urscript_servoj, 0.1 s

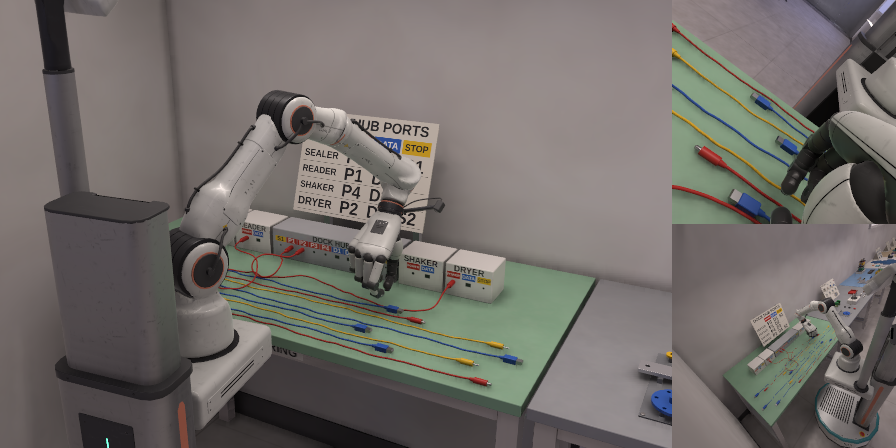R joints 24 39 86 -46 110 131, 484 -256 44, 0 -1 -100, -99 14 0, 5, tips 24 48 154, 25 86 157, 9 62 105, -14 57 94, -30 55 84. Torso joints 521. Base. Camera -1071 -776 831, 87 36 -35, 38 -93 -1
servoj([0.4244, 0.6847, 1.5030, -0.7942, 1.9183, 2.2943])
rq_move(245)
set_thumb([0.024, 0.048, 0.154])
set_index([0.025, 0.086, 0.157])
set_middle([0.009, 0.062, 0.105])
set_ring([-0.014, 0.057, 0.094])
set_little([-0.030, 0.055, 0.084])
set_torso([0.521])
set_base([0.000, 0.000, 0.0000])

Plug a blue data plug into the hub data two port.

servoj([0.4259, 0.6919, 1.4990, -0.7929, 1.9146, 2.2953])
rq_move(242)
set_thumb([0.024, 0.046, 0.154])
set_index([0.025, 0.087, 0.156])
set_ring([-0.014, 0.058, 0.093])
